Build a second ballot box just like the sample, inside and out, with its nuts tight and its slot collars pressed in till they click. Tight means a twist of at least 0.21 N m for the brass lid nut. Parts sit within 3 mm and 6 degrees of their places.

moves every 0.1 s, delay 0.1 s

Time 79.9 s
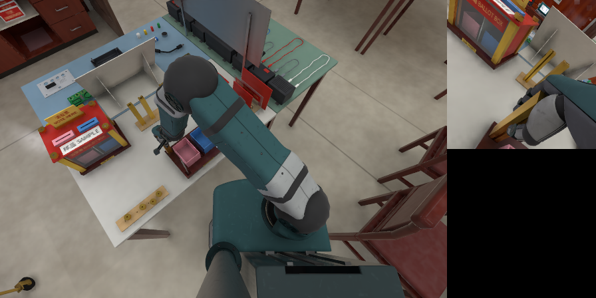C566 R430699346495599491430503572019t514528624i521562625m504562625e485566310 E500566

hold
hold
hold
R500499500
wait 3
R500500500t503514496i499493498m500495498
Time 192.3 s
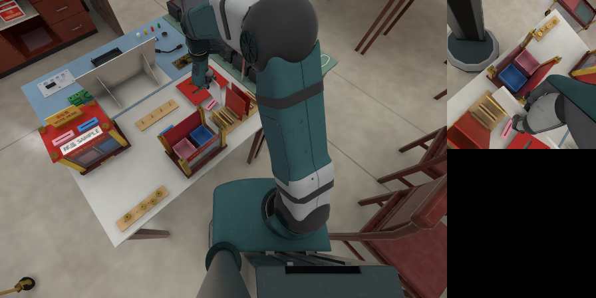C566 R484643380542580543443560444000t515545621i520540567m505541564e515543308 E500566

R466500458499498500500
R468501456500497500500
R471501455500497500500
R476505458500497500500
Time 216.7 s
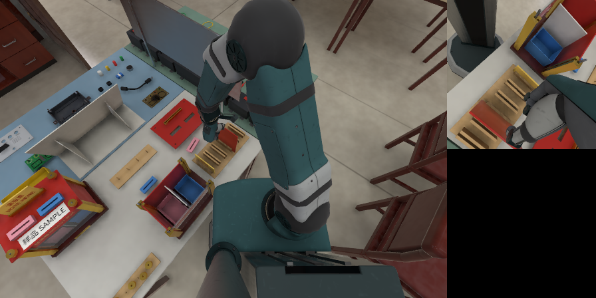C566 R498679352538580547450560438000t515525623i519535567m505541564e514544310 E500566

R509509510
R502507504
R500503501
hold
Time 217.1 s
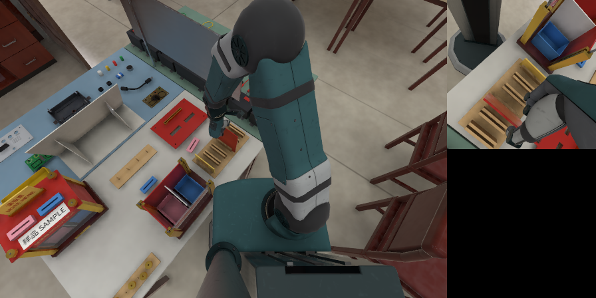C566 R500682355538580547450560438000t515525623i519535567m505541564e514546313 E500566

hold
R501506502
R503513505
R504519507
R505522508
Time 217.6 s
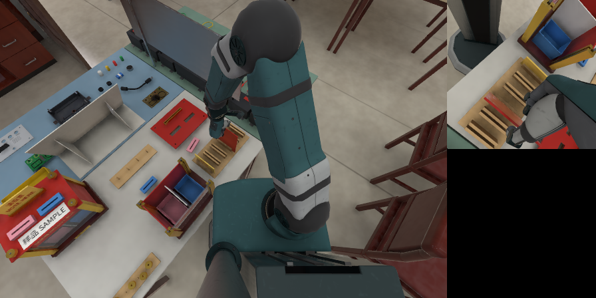C566 R501686356538580547450560438000t515525623i519535567m505540564e513550317 E500566

R505522506
R504519505500499500500
R503516504
R502513502
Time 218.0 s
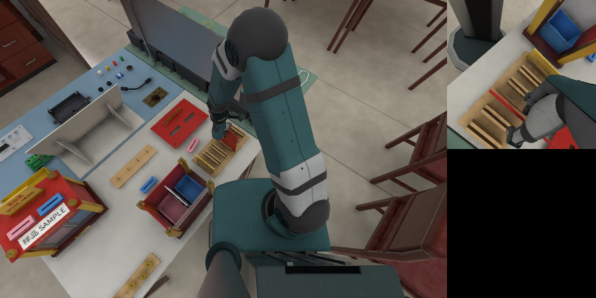C566 R503695359538580547450560438000t515525623i519535567m505541564e512556323 E500566

R501507501
hold
hold
Rt501488501
Rt500494500
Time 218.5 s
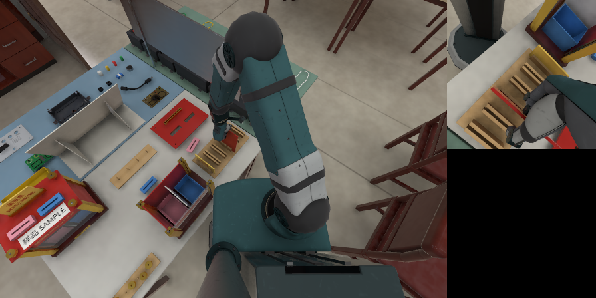C566 R503698360538580547450560438000t515525623i519535567m505540564e511558324 E500566

Rt500514499
Rt500523498
Rt502523497
Rt503522495
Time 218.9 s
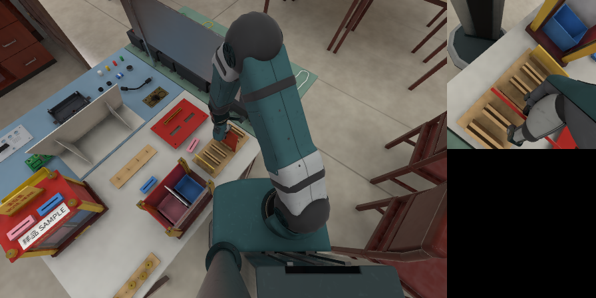C566 R503698360538580547450560438000t515534623i519536567m505541564e511558324 E500566

Rt502522494i500499500
Rt502522493
Rt502521493m500499500
Rt502520493m500498500
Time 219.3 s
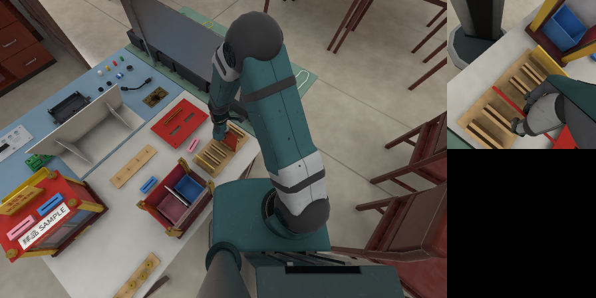C566 R503697360538580547450560437000t513541622i520538568m505541564e511557324 E500566

Rt502516494m500497499
Rm500496499
R501500501
R501494501
R500485500t501516494m500498499
R499476498t498514495m500498500
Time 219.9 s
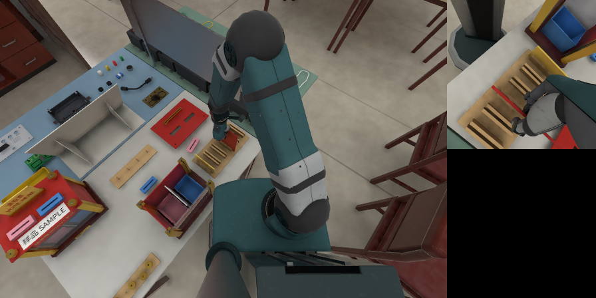C566 R503694359538580547450560437000t514542622i519537568m505540563e512555322 E500566

R495473495t497514495
R484482483t496514495
R473492470i500498499
R468493462
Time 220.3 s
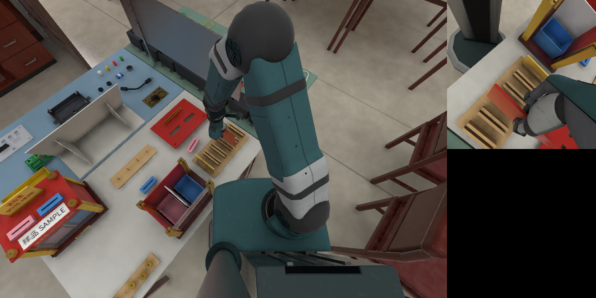C566 R496686352537580547450560438000t512542622i519537568m505539564e510549314 E500566

R469489460
R473480463500499500500
R476473466500497500500
R478468467500497500500
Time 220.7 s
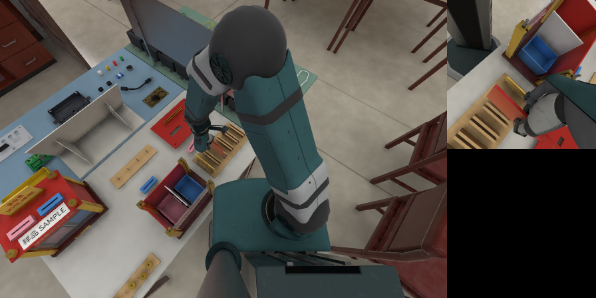C566 R484678336536580548451560437000t511542622i519537568m505539564e507542301 E500566

R480465468500498500500
R482464468500497500500
R483463468500497500500
R485463467500497499500
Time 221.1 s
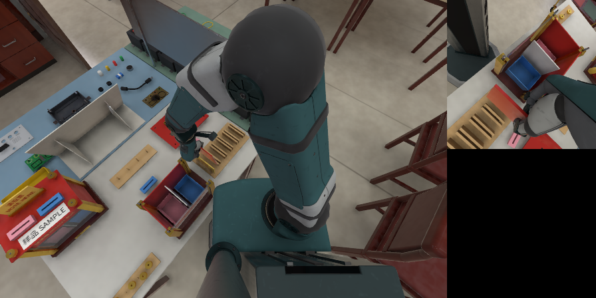C566 R476663322534580550454560435000t511542622i519537568m505539564e513534286 E500566

R486464466499497499500
R489466469500498500500
R491470473500498500500
R495481480
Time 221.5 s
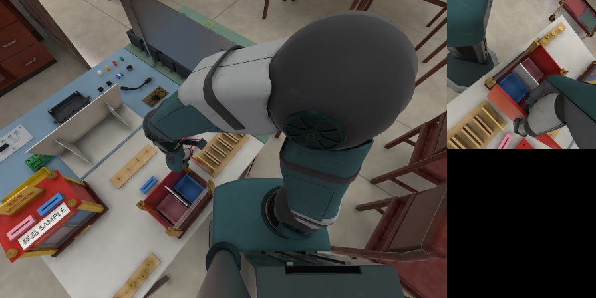C566 R470648308532580551457560433000t511542622i519537568m505539564e522529275 E500566

R497493489
R498499496
hold
hold
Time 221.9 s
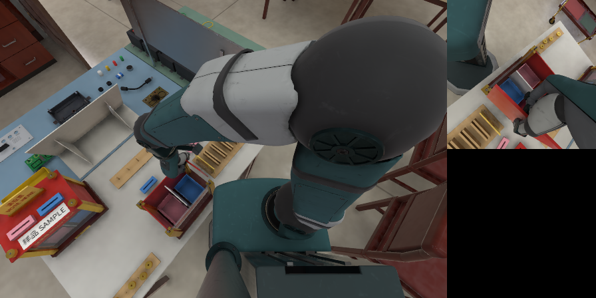C566 R470646305532580551457560433000t511542622i519537568m505539564e523528273 E500566

hold
R499503497499502499500
R498506494499504498500
R498510495499503498500
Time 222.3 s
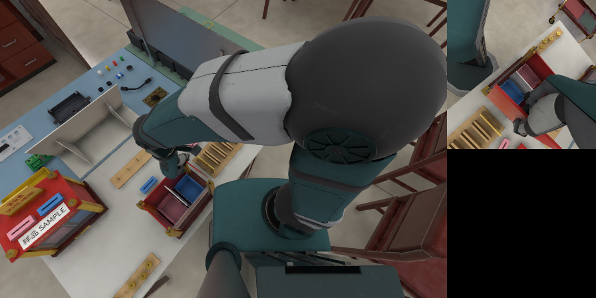C566 R469648304535580549456560434000t511542622i519537568m505539564e521529274 E500566

R499513498
R500512500
R501509500
R501505500
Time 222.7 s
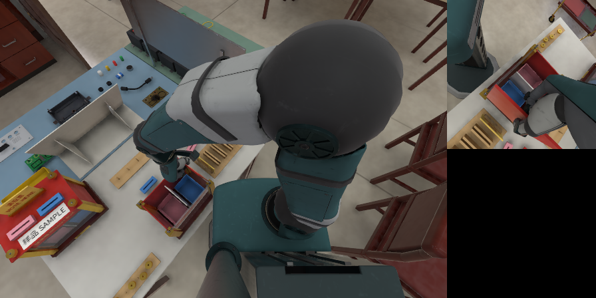C566 R469653303536580549456561434000t511542622i519537568m505539564e517530275 E500566

hold
hold
R500500500500501500500
R500502499
R500504500500501500500
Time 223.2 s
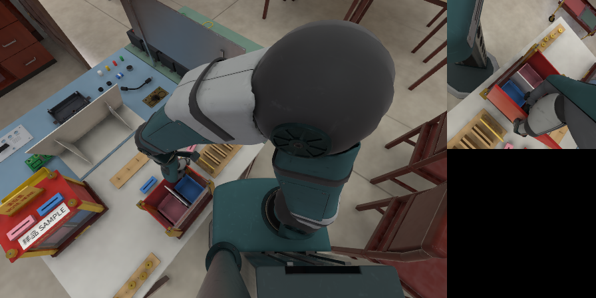C566 R469653303536580549456561434000t511542622i519537568m505539564e517530276 E500566

R500505500
R500505500
R500504500
R500503500
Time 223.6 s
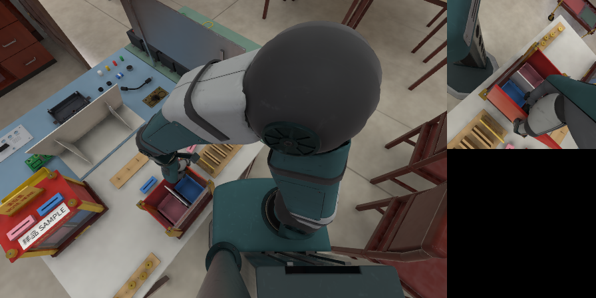C566 R469656303537579548455561434000t511542622i519537568m505539564e515531277 E500566

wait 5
R500501500
hold
R500500500
hold
hold
hold
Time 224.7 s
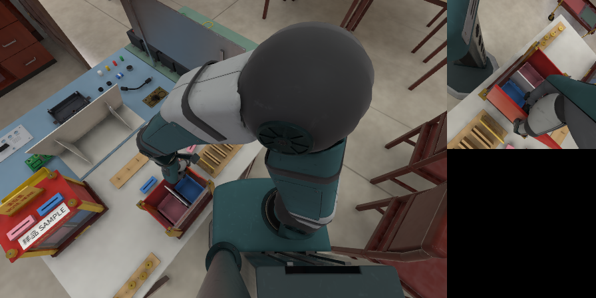C566 R469656303537580548455561434000t511542622i519537568m505539564e514531277 E500566

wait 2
R507503508
R512507514
R510512512
R505515507
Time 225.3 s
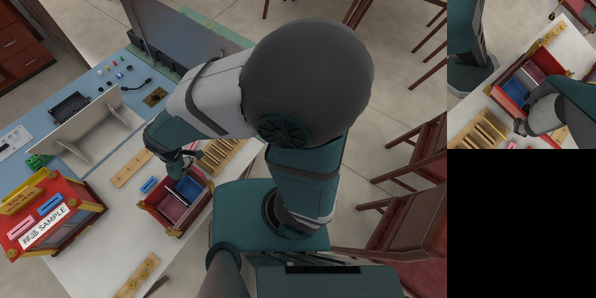C566 R472659307537580548455560434000t511542622i519537567m505539563e514532279 E500566

R502520503t505510497
R502525501t507510497
R502532501t508510498
R501536501t506510497
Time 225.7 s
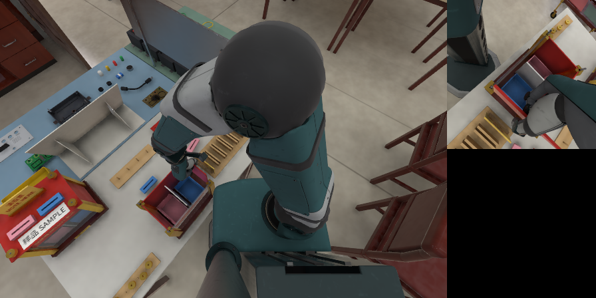C566 R473670308537580548455561434000t515541622i520537567m506539563e506536283 E500566

R500539501t502511496
R500539500t497511496
R501535500
R501529500
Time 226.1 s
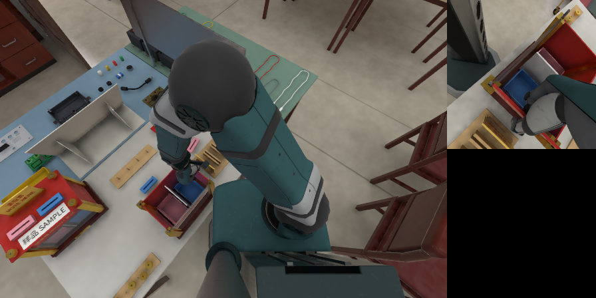C566 R473687308537580548455561434000t514542622i520537567m505539563e493546290 E500566

R501522499
R501514499
R501506499
hold
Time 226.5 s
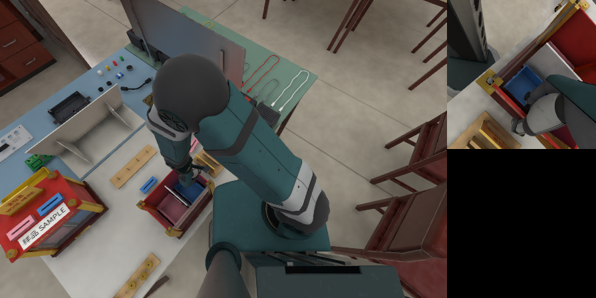C566 R473694309537580548455560434000t514541622i519537567m505539563e489551292 E500566

hold
Rt498488500i501502500m500503502
Rt500491500m500504502
Rt502490501m500505502
R500500500t501489501m500501500
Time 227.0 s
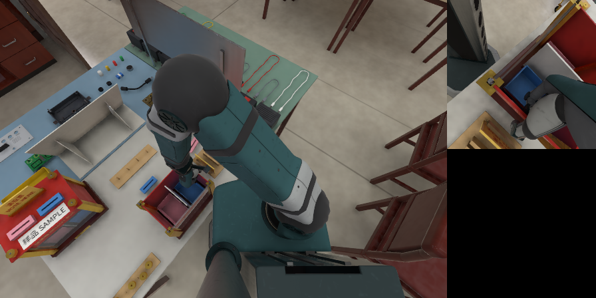C566 R473694308537580548455560434000t514533622i520539567m505542565e488551292 E500566

Rt501494500m500498499
Rt500498500
hold
Rt501502500m500499500
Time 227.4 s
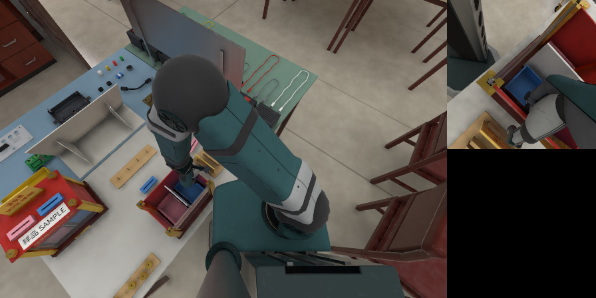C566 R473694308537580548455560434000t515528623i520539567m505540564e488551292 E500566

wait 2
R499494498500499500500
R498487497
R499476498500499500500
R498469497
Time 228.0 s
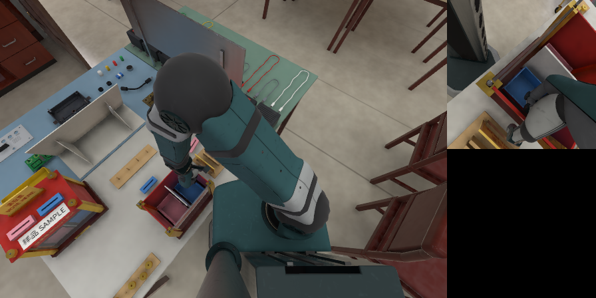C566 R473690308536580549456560434000t516528622i520539567m505540564e492546290 E500566

R488476488500501500500
R476488476500502500500
R469499468501503500500
R469505465501503501500
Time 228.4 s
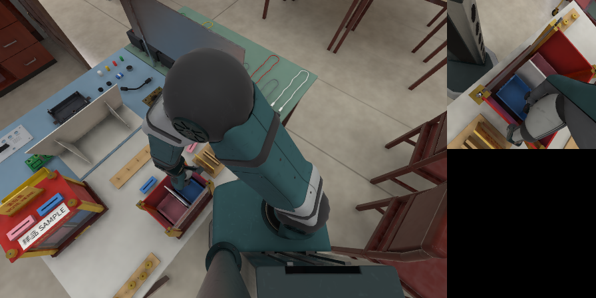C566 R465681300536580548454561435000t516528622i520539567m505540564e493544282 E500566

R474506465500503501500
R479506469500503501500
R486508479
R494509489500501501500
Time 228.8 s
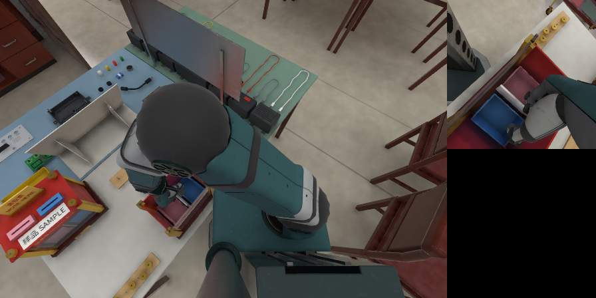C566 R456683287538580547451561437000t516528622i520539567m505540564e488546276 E500566

R498506497
hold
hold
hold
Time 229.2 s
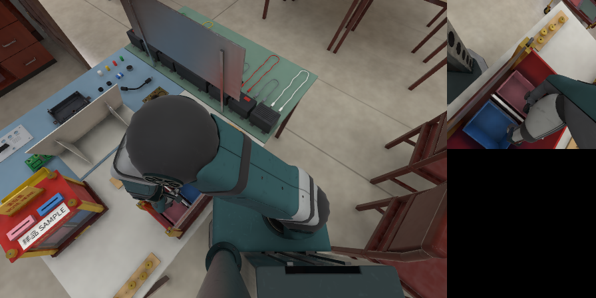C566 R454686285538580547450560437000t516528622i520539567m505540564e485548274 E500566

R501508500
R501516501
R501520502
R501521502
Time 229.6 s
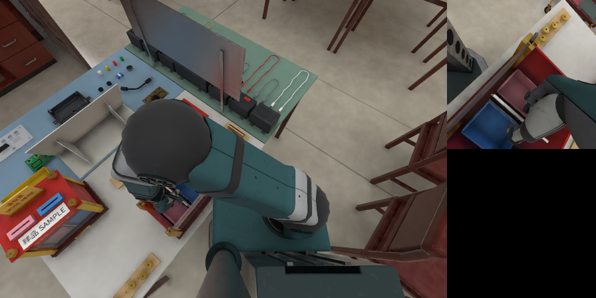C566 R454692285538580547451560437000t516528622i520539567m505540564e482552275 E500566

R502519503
R502515503
R502508501
R501502500
